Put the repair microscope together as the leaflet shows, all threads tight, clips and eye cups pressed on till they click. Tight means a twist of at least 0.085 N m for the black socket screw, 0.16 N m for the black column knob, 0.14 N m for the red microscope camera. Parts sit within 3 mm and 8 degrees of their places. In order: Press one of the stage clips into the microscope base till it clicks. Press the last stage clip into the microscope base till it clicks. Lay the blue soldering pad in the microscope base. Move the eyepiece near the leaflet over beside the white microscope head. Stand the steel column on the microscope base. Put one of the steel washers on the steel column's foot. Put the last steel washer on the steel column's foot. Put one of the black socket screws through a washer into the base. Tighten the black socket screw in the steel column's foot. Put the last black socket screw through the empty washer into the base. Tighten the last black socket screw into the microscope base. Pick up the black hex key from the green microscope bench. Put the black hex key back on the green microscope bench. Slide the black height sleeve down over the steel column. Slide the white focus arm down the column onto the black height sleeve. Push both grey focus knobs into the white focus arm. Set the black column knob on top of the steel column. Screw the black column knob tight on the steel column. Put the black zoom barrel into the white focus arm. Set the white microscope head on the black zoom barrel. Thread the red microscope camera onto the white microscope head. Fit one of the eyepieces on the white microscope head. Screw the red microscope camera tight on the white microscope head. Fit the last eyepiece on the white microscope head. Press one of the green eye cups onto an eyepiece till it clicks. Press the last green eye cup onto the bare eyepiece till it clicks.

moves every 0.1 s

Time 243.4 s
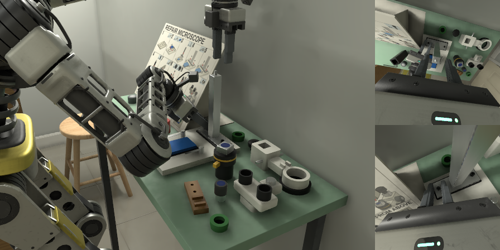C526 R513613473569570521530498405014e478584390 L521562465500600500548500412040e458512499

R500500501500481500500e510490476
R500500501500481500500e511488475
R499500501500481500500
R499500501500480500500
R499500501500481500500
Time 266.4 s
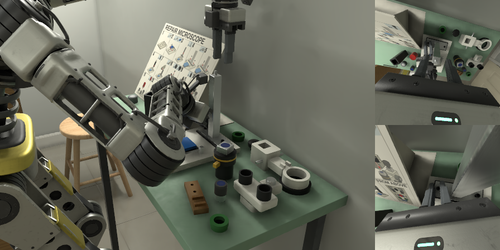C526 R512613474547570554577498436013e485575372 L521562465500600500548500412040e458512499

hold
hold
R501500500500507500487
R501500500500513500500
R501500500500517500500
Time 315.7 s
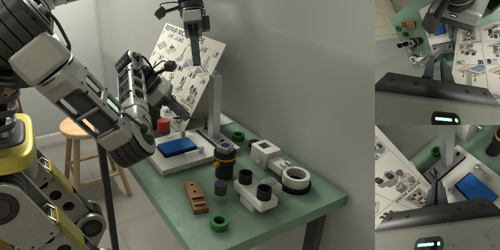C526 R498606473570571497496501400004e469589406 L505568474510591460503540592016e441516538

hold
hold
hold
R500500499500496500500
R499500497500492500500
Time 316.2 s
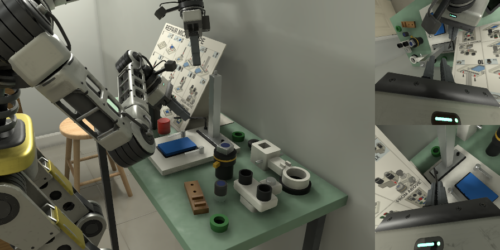C526 R498606472570571499498501400004e469589406 L505568474510591460503540592016e441516538

R499498497500494500500
R500496499
R500492500
R499491500500500500500
R498493499502499499500 L498501501
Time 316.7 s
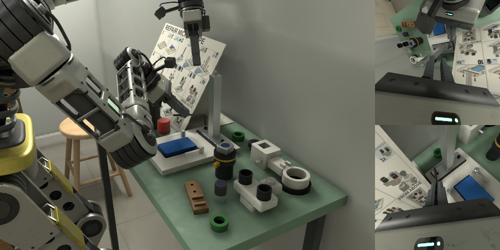C526 R498603472570571502502501400004e470588404 L505568474510591460503540592016e441516538

R498496497505498499500 L496502502499499499500
R495496495509497499500e502502481 L493504505498497498500
R493495494512495499500 L489505507497496497500
R492494493514494499500 L486507508496496497500
R491494493514494499500 L485508508496495497500
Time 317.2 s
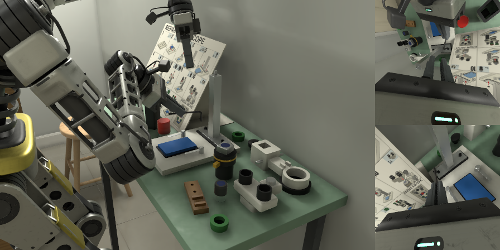C526 R495600469570567522511521403004e470590393 L499570478516588456499544590016e435517545

R491494494514494498500 L485508509496495496500
R491494494515494498500 L485508509496495496500
R491494496515494499500 L485508509496495496500
R492495499514494499500 L485508509496495496500
R492495502514494498500 L484508509496495496500
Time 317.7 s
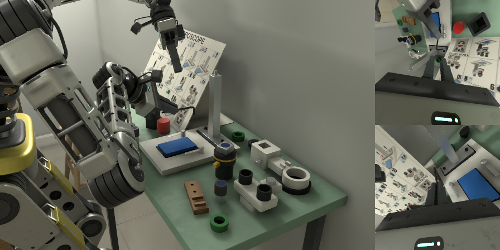C526 R490597467568556547522546414004e467591376 L491575483528583452494551586016e422521555

R492496504514494498500 L485508509496495497500
R492497506515494499500e497496478 L487509506496495497500
R492498507515494499500 L490510503497496497500
R492497508514493498500 L495512500497497498500
R493497508514493498500 L499514498498497498500
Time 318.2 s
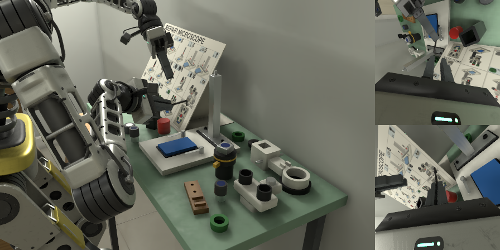C526 R486595470564540566532564430004e464589365 L486580485535579450491557582016e413525559

R496499510514494499500 L503516494499498498500
R498500512514495499500 L506517491499499499500
R499500510511496499500 L506516492499499500500
R499500506506497499500 L506513493499499499500e509503496
R500500502503498499500 L504509495
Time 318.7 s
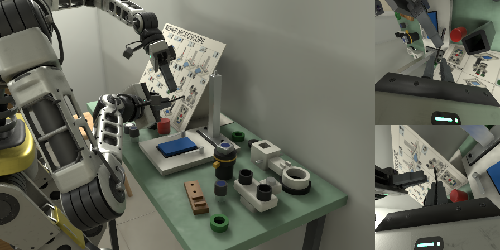C526 R484595475558523578539577449004e461589361 L489589481539577449490559580016e417529558

R500500500501499500500 L503506497
hold
hold
hold
L501502499
L503505497
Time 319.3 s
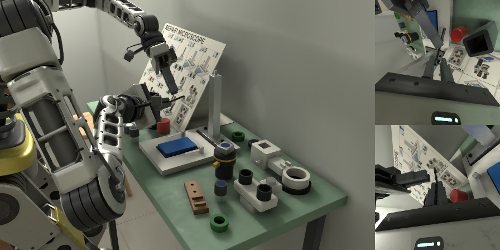C526 R484595475557523579539577449004e461589361 L489590480539577449490559580016e418529557

L504508495
L505508495
L504507496
L503505496
L502503498500499500500
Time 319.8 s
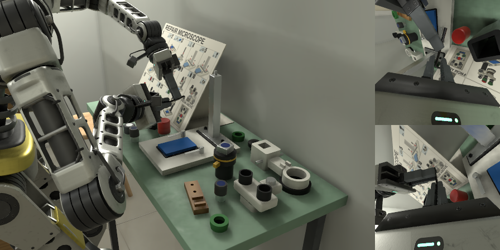C526 R484595475557523579539577449004e461589361 L492594478539577449490559580016e422531555

hold
hold
hold
L500500500500500500484
hold
hold
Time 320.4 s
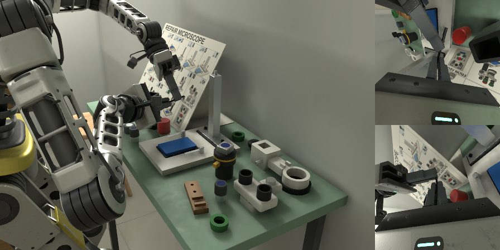C526 R484595475557523579539577449004e461589361 L492594477539577449489559580005e422531555

hold
hold
hold
R500500500500500500514
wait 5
R501498498500500500538
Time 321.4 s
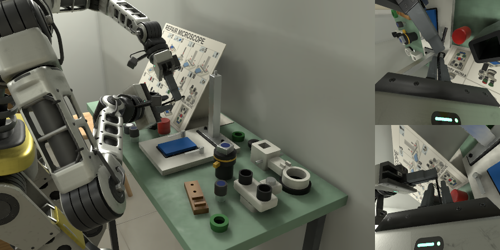C526 R484595475557523579539577449018e461589361 L492594477539577449489559580005e422531555

R502496495
R502493491
R502492489e505491489 L499500500
R501494490e504492490 L497498502501502500500
R501496493e502495493 L494496504502503500500
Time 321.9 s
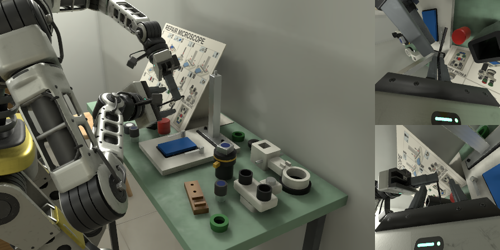C526 R485592471557523579539577449056e463586356 L491594478539577449490558581005e421531555

R501498496e501498496 L490492507503505500500
Re500499499 L485489510505508500500
L480487512506511500500
L478485515507512500500
R499500500499500499500 L478485515507512501500
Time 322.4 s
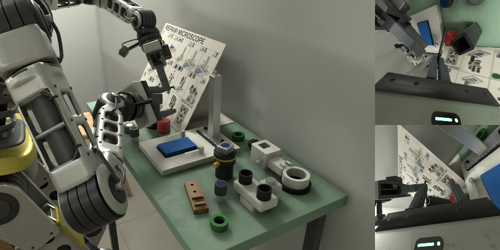C526 R485591470557523579539577449056e463585355 L482588484531582451504550586005e414526559

R498500500498499499500 L478485514507512501500
R497501501495497498500 L479489513507512501500
R497502501493495497500 L479493511508513500500
R496501500491494496500 L480498509508513500500
R495501500490493495500 L481502507508513501500
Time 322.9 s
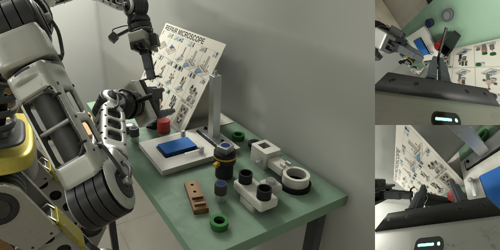C526 R484592470553528580546569445056e466583355 L471582490520588457525538589005e407522561

R495502500490493495500 L481508505508513501500
R495502500490493495500 L482512504508513500500
R495501500489494495500 L482514502508514500500
R495502500489494495500e516491506 L483515501508514500500e505498498
R495502500490493495500 L483516501508513501500
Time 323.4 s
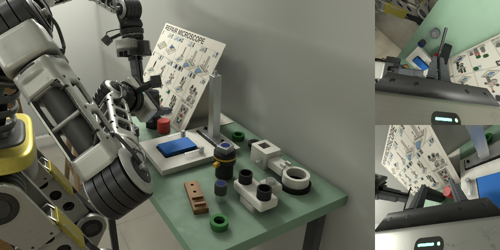C526 R481593470547539579559553439056e474579357 L461589492510594467547524585005e407522561

R495502499489493496500 L484515501508513501500
R494502500489493496500 L483515501508514500500
R494502500490493495500 L483515502508514500500
R495502499490493495500 L483516501508513500500
R495502499490494495500 L484517501509513500500
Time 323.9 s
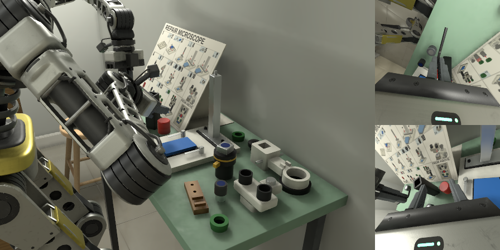C526 R478594470540551576571535439056e480575361 L452597493503598481567512573005e410523560

R495502500489494495500 L483518501508514500500
R495501500489493495500 L483518501508514500500
R495501500490493496500 L483519500508513500500
R495502499490493496500e511492512 L484519500508513500500e515505494
R496502499489493495500e512492514 L484520500507511501500e513507494
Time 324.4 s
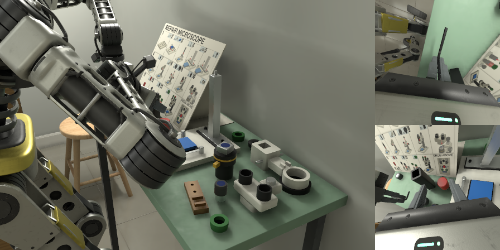C526 R476595470536561571580518443056e486572367 L444606493500600494582503556005e417526558

R496502499490494495500e510493514 L484520500505508501500e510511495
R496502500491495496500 L485521499e505513497
R496501499492495496500 L487519498
R497501499494496497500 L491514498
R498500500496498499500 L495508498
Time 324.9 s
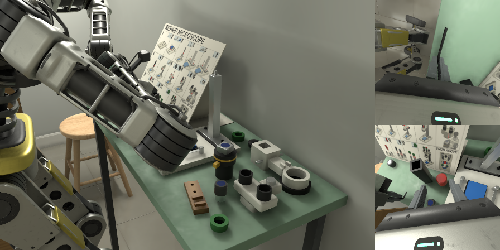C526 R473595469535570563587501451056e490569373 L436618493499600500588501548005e419533556

L498504499
R501500500500500500500
hold
R500500500
hold
L500501500
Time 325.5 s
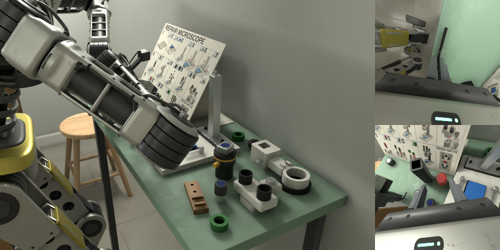C526 R473595469534570562587500451056e490569374 L435619492499600500588501548005e420534556

L500503500
L500505500
L500505500
L500504500
L500504500
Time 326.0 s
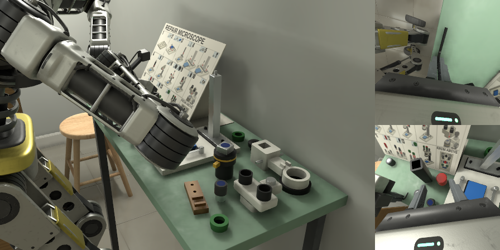C526 R473595469534570562587500451056e490569374 L435621492499600500588501548005e420535556

hold
hold
hold
L500500500500500499514
L500500500500500499513
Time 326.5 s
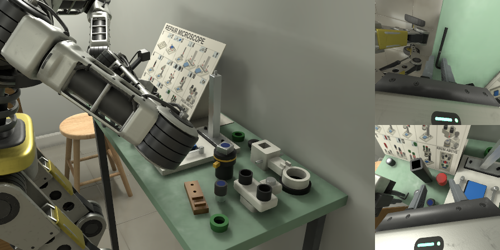C526 R473595469534570562587500451056e490569374 L435622492500600500588500548018e420536556

hold
hold
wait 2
L500496500
L501492501
L503487502
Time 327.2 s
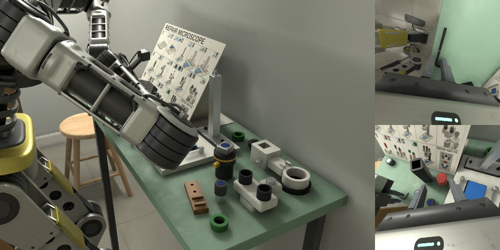C526 R473595469534570562587500451056e490569374 L435619493500600500587500548018e419535556

L504483503501502500500
L505484506502506501500
L505488511502510501500
L506493515503513501500
L505496517504515501500
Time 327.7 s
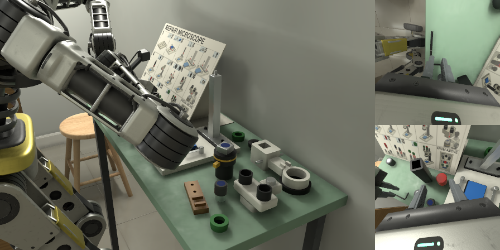C526 R473595469534570562587500451056e490569374 L438613498499600504594499533018e417528558

L506497517504516500500
L506497517503516500500e489497505
L506496517503516501500e489498504
L506497517504516501500e492497503
L506497517504515500500e491498503
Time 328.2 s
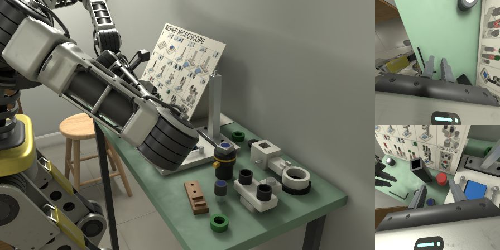C526 R473596469534570562587500451056e490569374 L441611507501599511600499503018e413525560

L506496517504515500500e489501504
L506497517504516500500e489500504
L505498516504516500500
L505497515504515499500e489500503
L503497515505515498500e486504504
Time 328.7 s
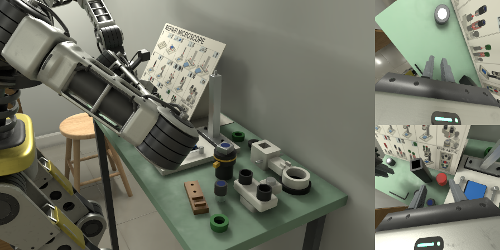C526 R473596469534570562587500451056e490569374 L444609516506598517597499474018e406525562

R499500502 L501498515505515498500e484505504
R498501505 L501499515505515497500e481505505
R497501509 L500500515505514497500e478507506
R495502512500499500500 L499500515505514496500
R493502515 L499500514505515496500
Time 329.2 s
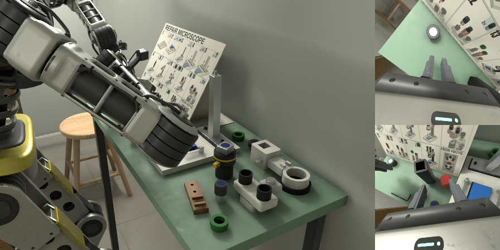C526 R471596473534570562588500452056e490570378 L444609524518596523585497448018e396528564

R492502517e500504511 L499499514505515496500e473506502
R492502518500499500500e498504521 L499500514505515496500e471507501
R493503518 L498501514505514496500e472505500
R497506516 L499500513505514496500e471506499
R500508515 L499499514505515496500
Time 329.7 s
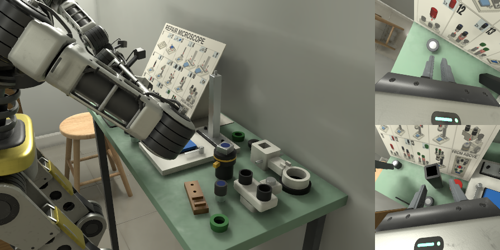C526 R469598482533570563588500453056e489573389 L444609531530592525570497428018e381530565

R502510514 L499500513505515496500
R504512513 L500499513505514496500
R506514512 L500500511504513497500
R506514512 L499500510504511497500
R505512511 L499500507503508498500
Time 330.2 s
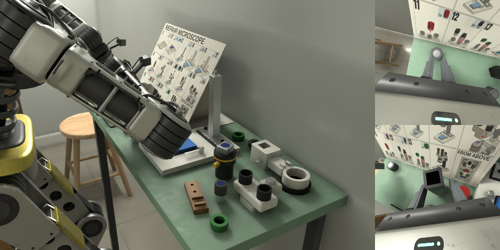C526 R471605490533570563588500453056e488575393 L444609538543587523547500412018e366531562

R505510509 L499500505502505499500
R504507506
R502505504
hold
hold
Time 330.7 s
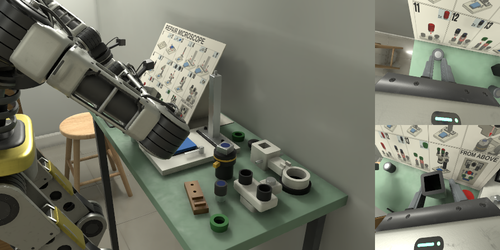C526 R472608492533570563588500453056e487576394 L443609539544587523545501411018e364531562

hold
R500500501499500500495
hold
R500500501500500500495
hold
R500500499500500500495
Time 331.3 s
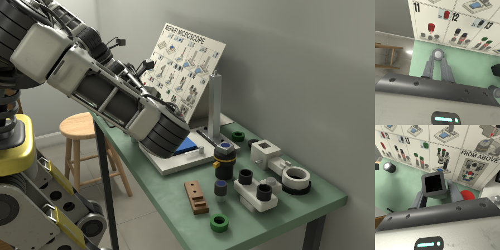C526 R472608493533571562588500453047e487576394 L443609539544587523545501411018e364531562

hold
R500500500500500500495
hold
R500500500500500500495
hold
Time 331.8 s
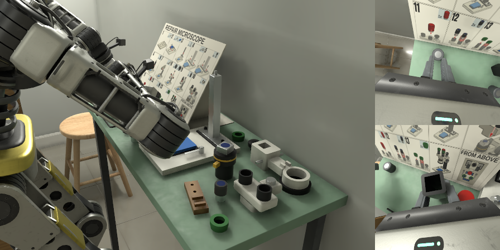C526 R472608493533571562588500453036e487576394 L443609539544587523545501411018e364531562

hold
hold
R500500500500500500495
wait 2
R500497500
R500493500
R500486501e504492503
R501481500e506490504
R503475497500502500500e507490503
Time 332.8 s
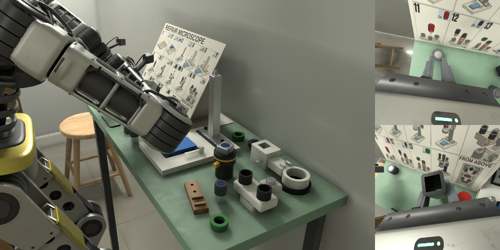C526 R473603493533571562588500453036e488574395 L444608539544587523545501411018e364530562

R505470493500504500500
R508468490500505500500
R511470488500506500500
R511470488500507500500
R511469488500508500500
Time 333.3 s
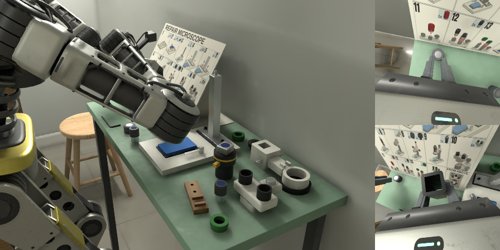C526 R477586487539571559583500444036e492568396 L444609539544587523545501411018e364530562

R511470488500508500500
R512471488500507500500e509486503
R514473487500507499500e509485501
R517474487500507499500
R519475487500507500500
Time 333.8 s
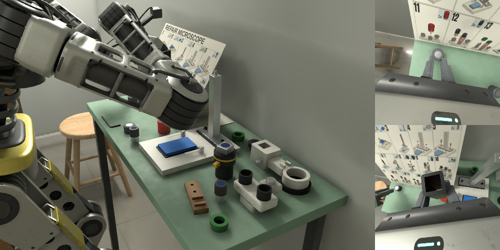C526 R484571480547570553575500434036e496562397 L444608539544587523545501411018e364530562

R521477486500507500500
R523478486500508500500
R523479486500508500500e509480490
R524480486500507500500e513470485
R525480485500507500500e512467482
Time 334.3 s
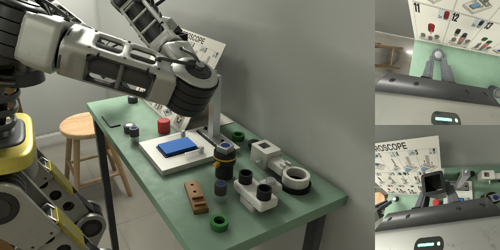C526 R497559472554571546565500424036e501552392 L443609539544587523545501411018e364530562

R524480485500507500500e509471483
R524480486500507500500e506471483
R526484487500508500500e503479485
R529488490500508500500e501488488 Le498501499
R530495493500507500500
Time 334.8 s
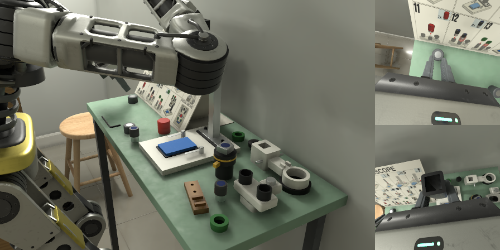C526 R511550465559571538554500416036e504539383 L444608539544587523545501411018e364530562

R528501495500507499500
R519508497 L501499500
R508514499
R502513500500501500500
R500509500
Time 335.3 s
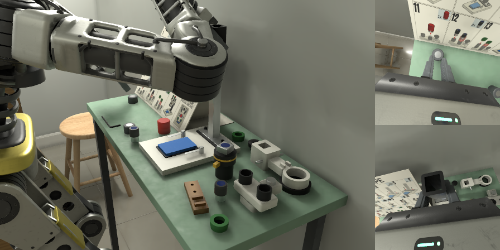C526 R519554464562571534548500412036e503542380 L444608539544587523545501411018e364531562

R499504501500500500500
hold
hold
hold
Re501492497
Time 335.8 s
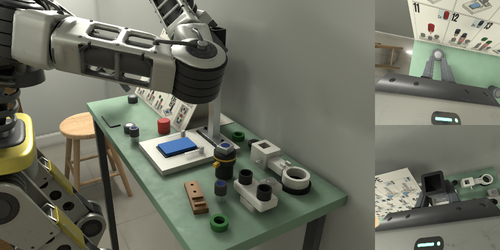C526 R519555464562571534548500412036e503542380 L444608539544587523545501411018e364531562

Re503481494
Re503474492
Re502472492
Re501470493
Re500472494 Le501501500
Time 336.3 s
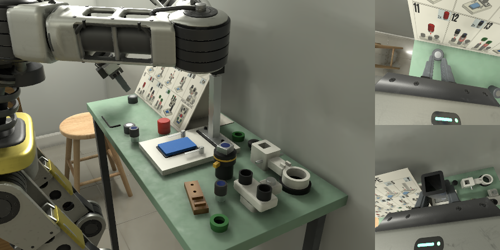C526 R519555464563570534547500412036e504529377 L444608539544587523545501411018e364530562

Re499473495
hold
hold
hold
R500501499
R500503499500499500500
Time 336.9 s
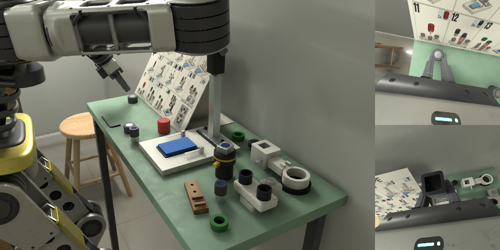C526 R519555464562571534548500412036e504522376 L444608539544587523545501411018e364531562

R500504500
R500504500
hold
hold
hold
R500501500
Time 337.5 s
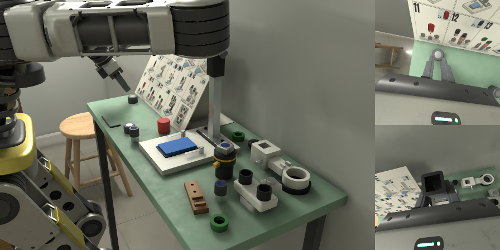C526 R519557464562571534548500412036e504523375 L444608539544587523545501411018e364531562

R500502500e500497499
R500503500
R500503500
R500504500
R500503500
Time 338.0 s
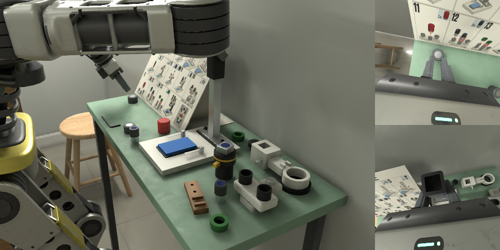C526 R519559464562571534548500412036e504523375 L444609539544587523545501411018e364530562

hold
hold
hold
R500501500
R500504500
R500507500
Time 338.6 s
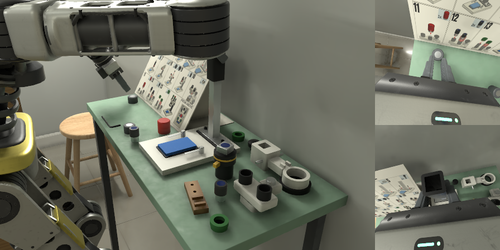C526 R519560464562571534548500412036e504524375 L444608539544587523545501411018e364530562

R499510500
R499514499
R500517499
R500518500
R500518500
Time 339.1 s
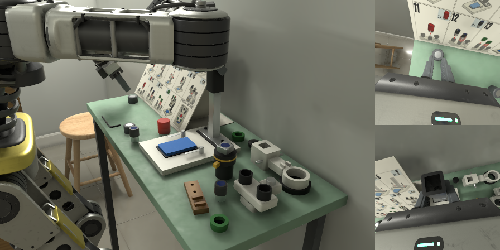C526 R519569464562570534548500412036e504528375 L444608539544587523545501411018e364530562

R500518500
R500518500
R500518500e500506501
R500518500
R500517500
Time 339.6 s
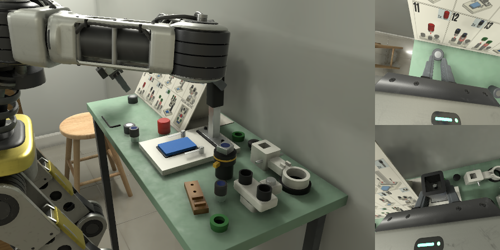C526 R519579464562571534548500412036e503533375 L444608539544587523545501411018e364532562

R499518500
R500519500
R500518500
R500518500
R500518500
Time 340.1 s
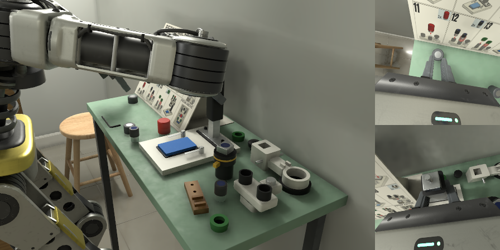C526 R519589464562571534548500412036e503539376 L444608539544587523545501411018e364531562

R499518500
R499518499e499506502
R500518500
R500518500
R500515500
